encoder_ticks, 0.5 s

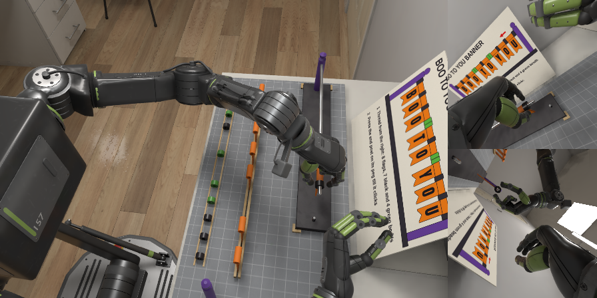R joints 71 9 -45 35 -31 54 5, 734 7 238, 83 55 12, -56 79 27, 6, tips 15 36 124, 21 58 125, 4 58 125, -13 58 122, -28 60 109. L joints 76 25 -55 77 44 -86 39, 646 151 138, 0 0 -100, -100 -1 0, 14, tips 15 -26 124, 15 -67 125, 7 -43 70, -10 -41 61, -22 -40 55. Torso joints 381. Base. Camera 561 -283 844, -16 57 -81, 98 17 -7
2855,2147,1541,2446,1690,2664,2103,6,15,36,124,21,58,125,4,58,125,-13,58,122,-28,60,109,2913,2329,1426,2923,2552,1065,2494,14,15,-26,124,15,-67,125,7,-43,70,-10,-41,61,-22,-40,55,381,0,0,2048

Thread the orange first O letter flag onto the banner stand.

2858,2149,1540,2450,1689,2661,2109,7,15,36,125,21,57,126,4,58,125,-13,58,122,-27,60,109,2965,2343,1421,2931,2594,1030,2493,14,15,-27,124,15,-67,125,6,-43,74,-10,-40,66,-21,-38,58,377,0,0,2048
